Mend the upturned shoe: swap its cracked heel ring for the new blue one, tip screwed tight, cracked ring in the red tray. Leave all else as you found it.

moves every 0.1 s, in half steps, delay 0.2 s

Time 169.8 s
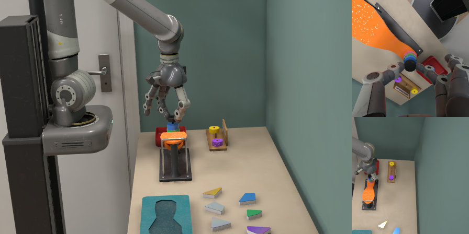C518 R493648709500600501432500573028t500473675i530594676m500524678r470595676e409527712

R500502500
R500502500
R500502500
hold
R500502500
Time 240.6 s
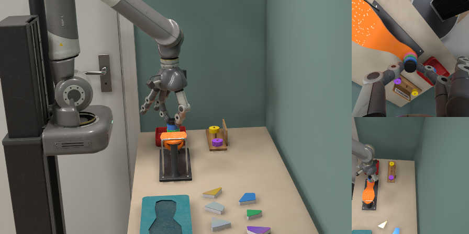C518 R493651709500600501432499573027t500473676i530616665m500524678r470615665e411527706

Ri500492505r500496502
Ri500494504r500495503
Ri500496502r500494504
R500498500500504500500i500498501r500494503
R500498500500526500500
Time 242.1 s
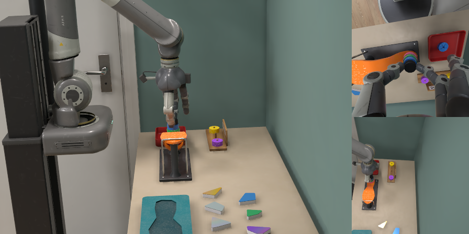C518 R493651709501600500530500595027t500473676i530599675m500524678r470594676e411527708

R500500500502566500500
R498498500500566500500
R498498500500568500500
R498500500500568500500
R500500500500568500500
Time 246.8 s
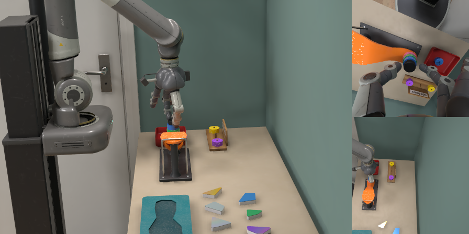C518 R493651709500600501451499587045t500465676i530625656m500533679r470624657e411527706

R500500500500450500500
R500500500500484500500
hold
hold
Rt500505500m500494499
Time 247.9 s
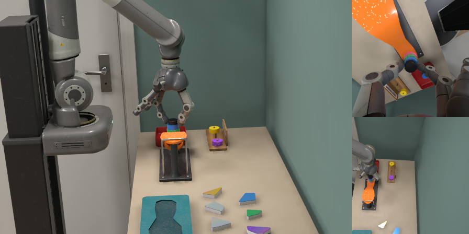C518 R493651709499600501414499552032t500471676i530625656m500526678r470624657e412527706

Rt500502499i500498502m500494498r500499501
R500500500500506500500t500505498i500493506m500488496r500496504
R498500500500530500500t500508497i500493506m500485495r500493506
R500498500498554500500i500492506r500492506
R500498500498566500500i500492506r500492506
R498498500500568500500t500508498i500492506r500492506
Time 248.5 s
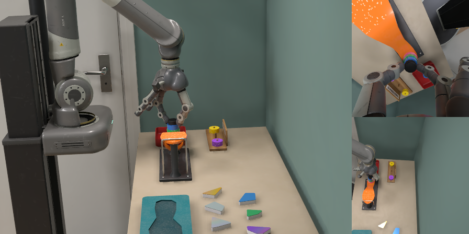C518 R493652709500600501423499564028t500474675i530619662m500524678r470619662e412527706

R498498500502568500500i500492505r500492505
R500498500500568500500i500492505m500487496r500492505
R500498500500568500500i500492505r500492505
R500498500500568500500i500492505r500492505
R500498500500568500500i500493504r500492504
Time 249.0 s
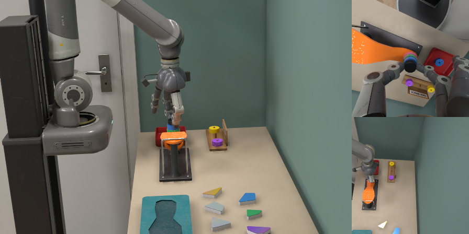C518 R493651709500600501478499598027t500473676i530607670m500524678r470607670e412527707

R500498500500568500500r500493503
R500498500500568500500i500497501r500494503
R498498500500568500500
R498498500500568500500i500498501
R498498500500568500500i500497501
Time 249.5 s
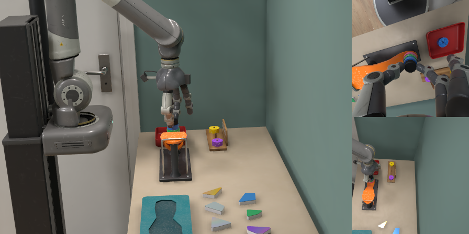C518 R494651709501600500542500591027t500473676i530598675m500524678r470596676e412527708

R498498500502566500500
R498498500502568500500
R498498500500568500500
R498498500500568500500
R498498500500568500500
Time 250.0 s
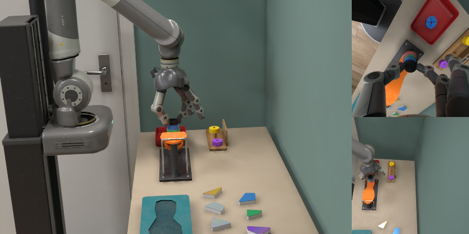C518 R494651709501600500589499546027t500474676i530595676m500525678r470595677e411527708

R498498500500568500500
R498498500500568500500
R498498500500568500500
R498498500500566500500
R500498500500562500500
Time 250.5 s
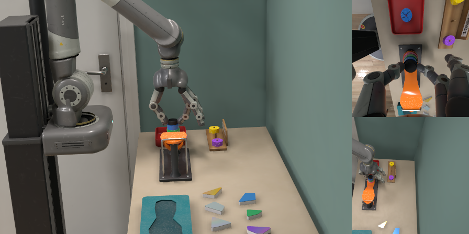C518 R494651709501600500599499489027t500474676i530595676m500525678r470595677e411527709

R500498500500538500500
R498498500500512500500
hold
hold
Rt500504499m500493498
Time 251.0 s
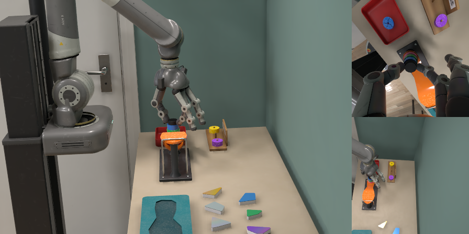C518 R494652709500600499586499448027t500474676i530595676m500525678r470595677e411527709

Rt500499500m500499500
Rt500498500m500501500
Rt500497500m500502500
Rt500496500m500503500
Rt500493500i500509496m500506499r500509496
Ri500517491r500517491
Ri500517490r500521487
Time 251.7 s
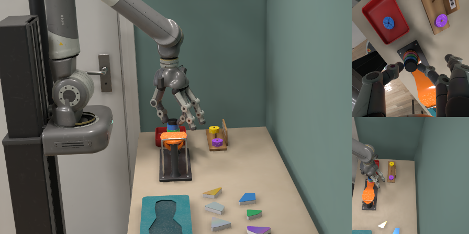C518 R493651709500600499586499449037t500469676i530597675m500530678r470597676e411527709

Ri500516489r500518487
Ri500514489
Ri500511492r500508493
hold
Ri500503498r500503497
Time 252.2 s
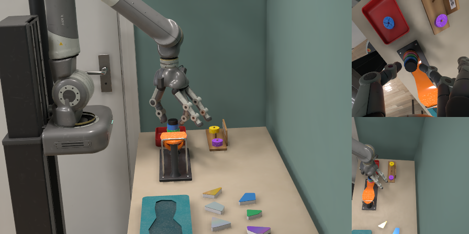C518 R493651709500600499586499449045t500465676i530622659m500533678r470621660e411527709

hold
hold
R502500500500460500500
R502500498500418500500
R500500498500402500500
R500500500500402500500i500501499
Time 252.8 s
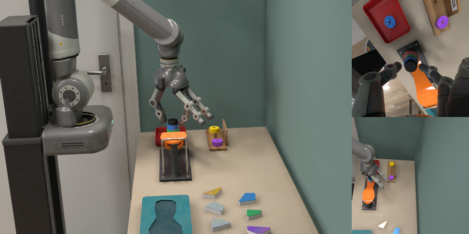C518 R494651709500600500595499468045t500465676i530624658m500533678r470624657e411527709

R500500500500404500500
R500500500500404500500
R500500500500402500500
R500500500500402500500
R500500500500404500500i500502498
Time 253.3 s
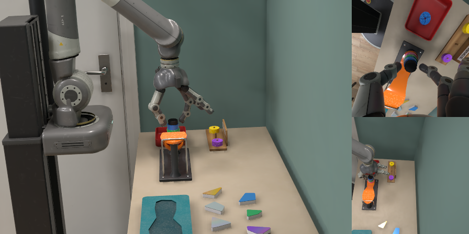C518 R494651709501600500582499557045t500465676i530623658m500533678r470624657e411527708

R500500500500404500500
R500500502500404500500
R500500502500404500500
R502500500500402500500
R502500500500402500500
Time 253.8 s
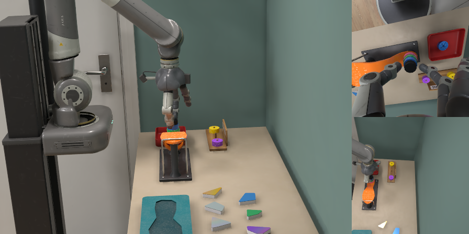C518 R493651709500600501503499600045t500465676i530623659m500533678r470624657e411527707

R500500500500404500500
R500500500500404500500
R500500500500416500500
R500500500500452500500
hold
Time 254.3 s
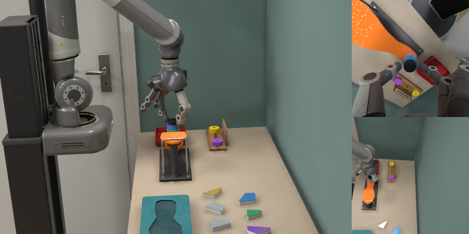C518 R493651709500600501422499562045t500465676i530623659m500533678r470624657e412527706

hold
hold
Rt500505500i500502498m500496500
R500500498
R502498496t500505500m500496500
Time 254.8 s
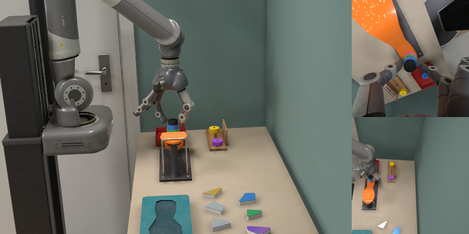C518 R493651709499600501414499552043t500466676i530623659m500533678r470624657e412527706

Rt500505500m500496500
Rt500505500m500496500
Rt500505500m500496500
Rt500505500m500496500
Rt500502500m500498500
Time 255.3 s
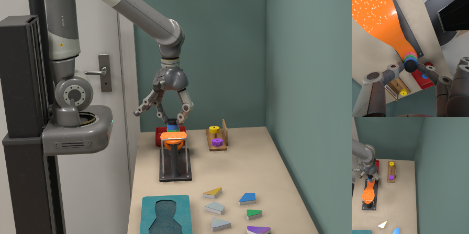C518 R493651708499600501415499552030t500474676i530622660m500526678r470624657e412527706

Rt500507498i500500499m500490497r500498503
Rt500512495i500496503m500482493r500495505
Rt500514494i500493505m500479492r500493506
Rt500515495i500494505m500478493r500492506
R498500500i500496503r500492506
Rr500492506
Ri500498501r500492505
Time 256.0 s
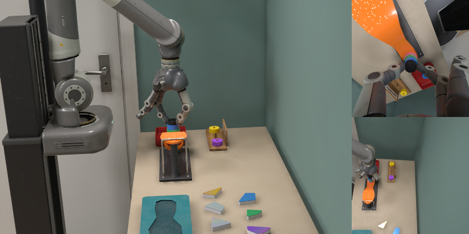C518 R493651708499600501415499552027t500475676i530611668m500525677r470616664e412527706

Rt500515495i500498501r500492505
Ri500498501r500492505
Ri500496502r500492505
Ri500495503r500492504
Ri500495503r500495502
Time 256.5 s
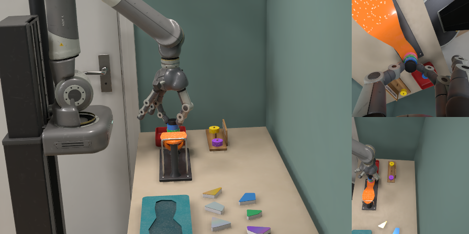C518 R493651708499600501415499552027t500474676i530607670m500524678r470604672e412527706

Ri500495502r500497501
R500500500500504500500i500497501r500497501
R500500500500516500500i500497501
R500500500500526500500i500495502m500479492r500498501
R500500500500530498500
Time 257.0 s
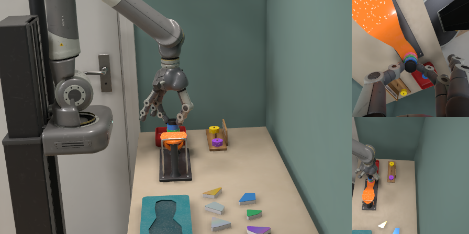C518 R493651708499600501416499554027t500474676i530600674m500524678r470596676e412527706

R500500500500530498500
R500500500500530500500
R500500500500532502500
R500500500500532500500
R500500500500530500500
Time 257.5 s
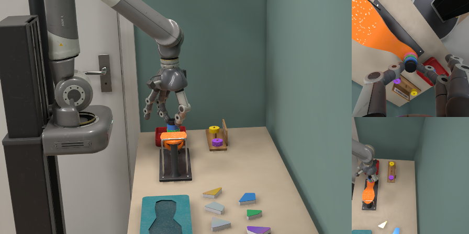C518 R493651709500600501435499576027t500475676i530595676m500525678r470595676e412527706

R500498500500530500500
R500498500500530500500
R500500500500530500500
R500500500500530500500
R500498500498530500500
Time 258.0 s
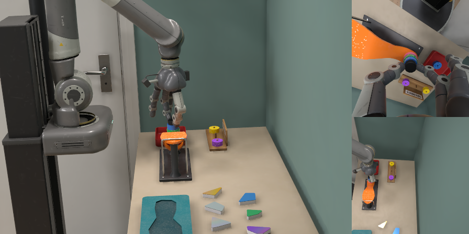C518 R493651709500600501457499590027t500475676i530595676m500525678r470595676e411527707

R500498500498530500500
R500500500500532500500
R500500500500532500500
R500500500500530500500
R500500500500530500500
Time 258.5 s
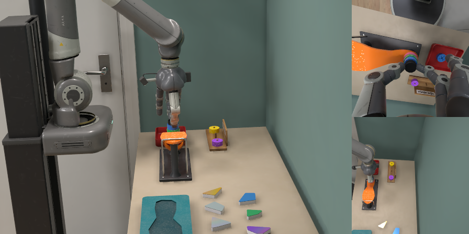C518 R493651709500600501489499599027t500475676i530595676m500525678r470595676e412527707

R500500500500530500500
R500500500500530500500
R502500500500530500500
R502500500500530500500
R502500500500530500500
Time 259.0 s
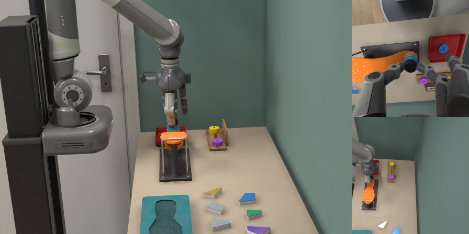C518 R493651709500600501518499598027t500475676i530595676m500525678r470595676e412527707

R502500500500532500500
R502498500500532500500
R502498500500530500500
R500498500500530500500
R500498500500530500500
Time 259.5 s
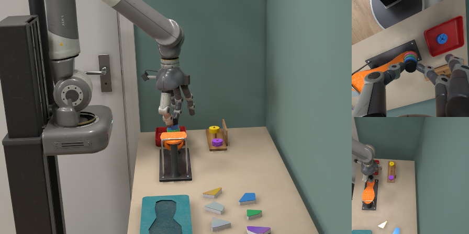C518 R493651709500600501546499589027t500475676i530595676m500524678r470595676e412527708

R500498498500530500500
R500498498500530500500
R500498500500532500500
R502500500498532500500
R502500500498530500500
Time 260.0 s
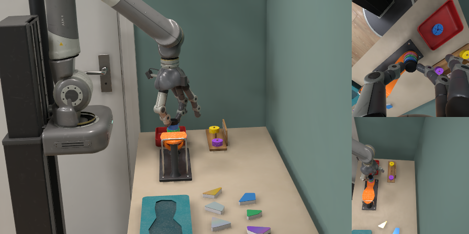C518 R493651709500600501570499572027t500475676i530595676m500525678r470595676e411527708

R502498500500530500500
R502498500500530500500
R502498500500530500500
R502498498500530500500
R502498498500530500500
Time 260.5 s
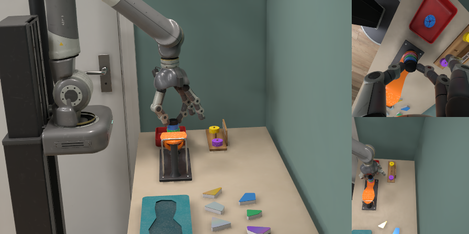C518 R494651709500600500588500548027t500475676i530595676m500524678r470595676e412527708

R502500498500530500500
R502500498500530500500
R502498498500532500500
R502498498500532500500
R502500498500530500500
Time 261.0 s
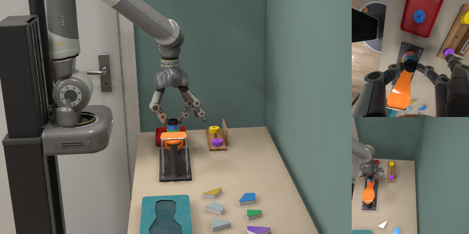C518 R494651709500600500598500521027t500475676i530595676m500524678r470595676e412527709

R502500498500530500500
R500500498500530500500
R500500498500530500500
R500500498500530500500
R500500498500530500500
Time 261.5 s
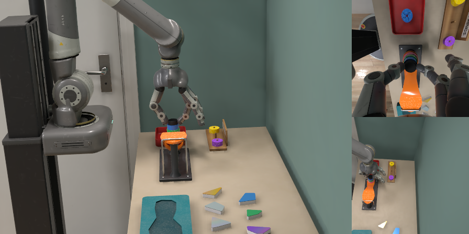C518 R494651709500600500600500491027t500475676i530595676m500524678r470595676e411527709

R500500498498530500500
R500500498498530500500
R500498498500532500500
R500498498500532500500
R500500498500530500500
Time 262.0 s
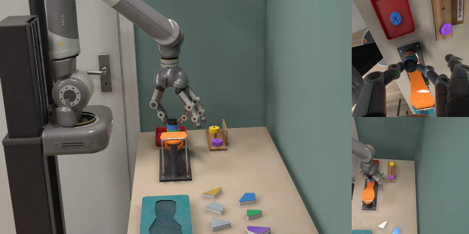C518 R494651709500600499593499463027t500475676i530595676m500524678r470595676e411527709

R500498498500526500500
R500498498500514500500
R500500498500504500500
hold
hold
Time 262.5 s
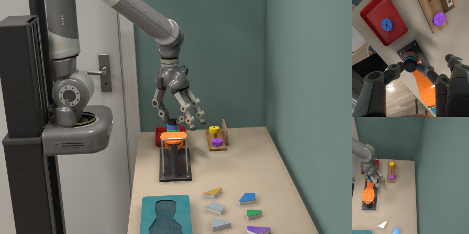C518 R494651709500600500582499443027t500474676i530595676m500524678r470595676e411527709

Rt500510497m500486496
Rt500502499m500497499
Rt500499500m500501500
Rt500498500m500502500
Rt500497500m500503500
Rt500494500i500504498m500505500r500504498
Rt500493500i500515492m500505500r500516491
Rt500495500i500517491r500517491
Ri500516490m500502500r500516490
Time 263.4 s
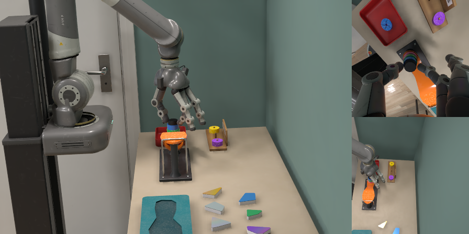C518 R494651708500600500582499443037t500469676i530597675m500530678r470597675e411527709

Ri500515489r500514490
Ri500512491r500512491
Rr500508493
Ri500503497
Rr500502498
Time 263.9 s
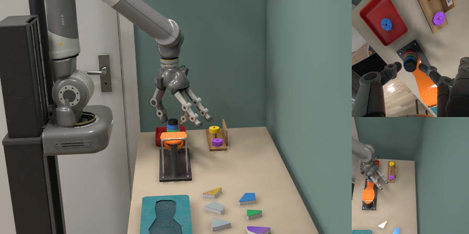C518 R494651708500600499583499444044t500465676i530624658m500532678r470623659e411527709

Ri500503497
R502500500500490500500
R502500500500458500500
R502500500500428500500
R500498498500418500500
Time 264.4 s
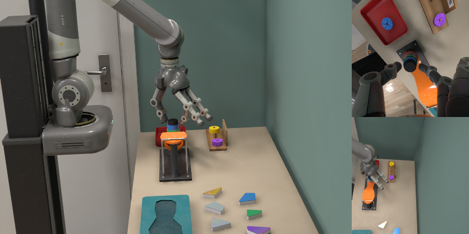C518 R494651709500600500590499456044t500465676i530622659m500532678r470625657e412527709

R498500498500418500500
R498500500500416500500
R500500500500418500500
R500500500500418500500
R500502500500418500500
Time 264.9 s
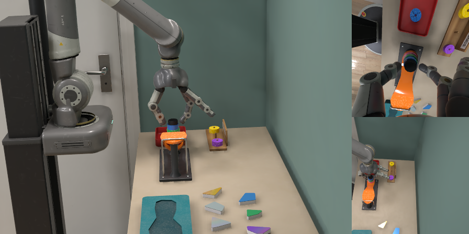C518 R494651709501600500594499533044t500465676i530622659m500532678r470625657e411527708

R500502500500416500500
R500500500500428500500
R500500498500460500500
hold
R500500500
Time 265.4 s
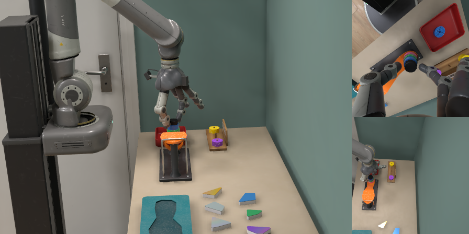C518 R494652709501600501554499584044t500465676i530622659m500532678r470625657e412527708

hold
Rt500506500i500502498m500495500
hold
Rt500506500m500495500
Rt500506500i500503497m500495500
Rt500506500m500495500
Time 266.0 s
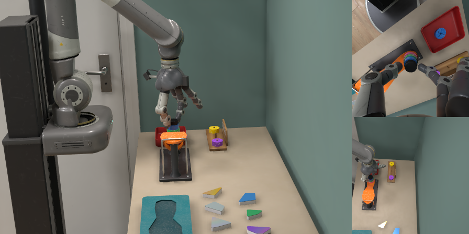C518 R494652709501600501554499584035t500470676i530622660m500528678r470625657e412527708

Rt500506500m500500499
Rt500504498i500503497m500494498r500499501
Rt500509496i500500499m500485495r500494505
Rt500514495i500496503m500476492r500493506
Rt500515494i500494505m500476491r500492506
Ri500495504r500492506
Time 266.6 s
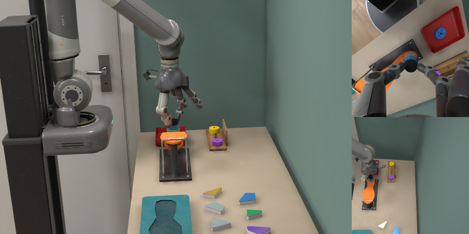C518 R494652709501600501554499584027t500475676i530618663m500525678r470621660e412527708

Ri500496502r500492506
Rt500515495i500497502r500492505
Ri500497502r500492505
Ri500494504r500492505
Ri500496503r500492505
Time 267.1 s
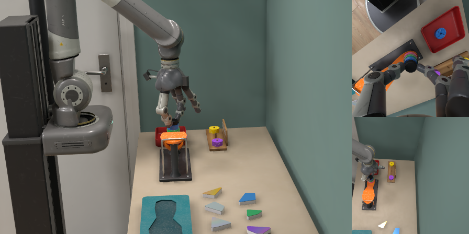C518 R494652709501600501554499584026t500475675i530610669m500525678r470609669e412527708

Rr500492504
Rr500493503
Ri500502499r500495502
R500496500
hold
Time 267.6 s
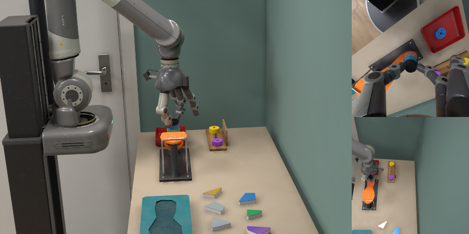C518 R494652709501600501554499584027t500475676i530606671m500525678r470596675e412527708

hold
R500498500500506500500
R498498500500514500500
R498496500500518500500
R498496500500518500500
R500496500500518500500
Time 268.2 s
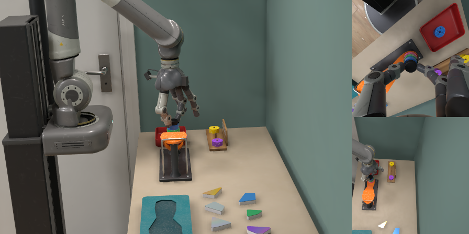C518 R494652709501600500561499579027t500475676i530606671m500525678r470596675e411527708

R500496502500518500500
R500496500500518500500
R500496500500518500500
R500496500500518500500
R500496500500518500500
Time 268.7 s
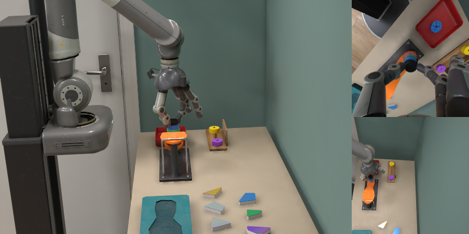C518 R494652709501600500573499568027t500475676i530606671m500525678r470596675e412527708

R500496500500518500500
R500496500500518500500
R500496500500518500500
R500496500500518500500
R500496500500518500500
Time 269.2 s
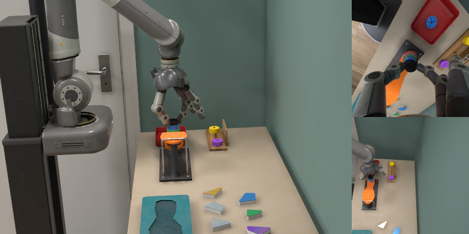C518 R494652709501600500584499555027t500475676i530606671m500525678r470596675e412527708

R500496500500518500500
R500496500500518500500
R500496498500518500500
R500498500500518500500
R500498500500518500500
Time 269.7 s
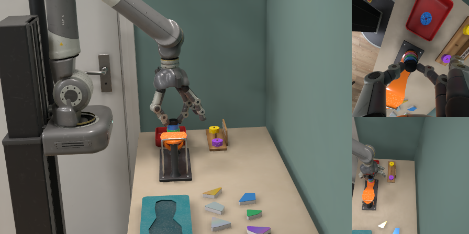C518 R494652709500600500592500540027t500475676i530606671m500525678r470596675e412527708

R500496500500514500500
R500496500500508500500
R502496500500506500500
R502496500500506500500
R500496500500508500500
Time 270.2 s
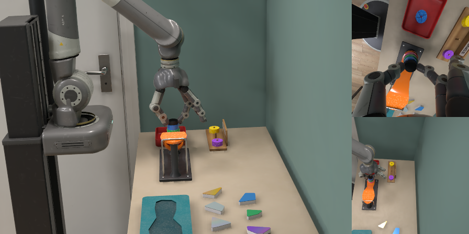C518 R494652709500600500595500530027t500475676i530606671m500525678r470596675e412527708

R500496500500508500500
R500498500500506500500
R500496502500506500500
R500496502500508500500
R500496502500508500500
